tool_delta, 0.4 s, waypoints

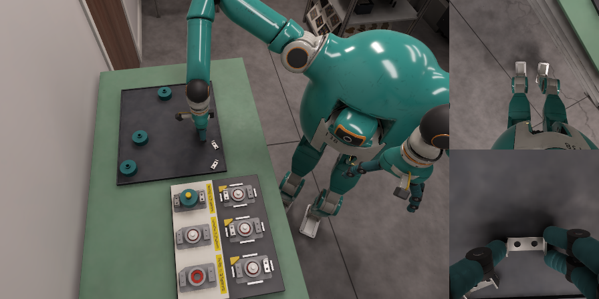R -78 890 622, 0 100 2, -16 -2 99, 32, tips 0 -24 146, 12 24 146, -12 25 146. L 356 609 279, 0 100 0, -87 0 49, 126, tips 0 75 145, 12 -74 147, -12 -74 147. Base. Camera 916, 0 85 53, 100 -1 0

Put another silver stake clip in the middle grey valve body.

R499501464500500500485t500503499i500498499m500498499
